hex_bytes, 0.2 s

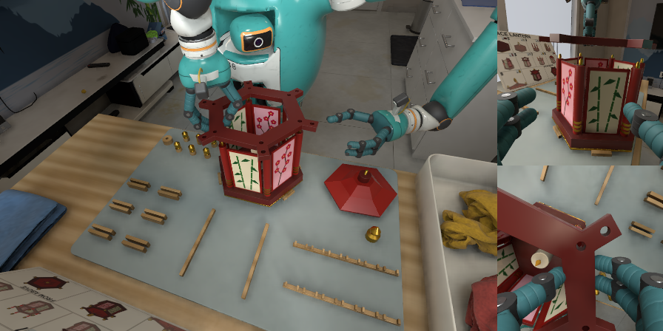R -91 327 424, 1 100 0, -99 1 -11, 25, tips 0 -22 145, 12 20 146, -12 20 146. L 194 405 456, -98 0 -19, -19 0 98, 89, tips 0 54 145, 12 -53 146, -12 -53 147. Base. Camera 1340, -5 74 67, 100 7 0

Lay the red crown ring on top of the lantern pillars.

7A27BB85F7ED7EE75AEBB8008008008008008008008008008008008008008008004A3800800800800800800800800800800800800
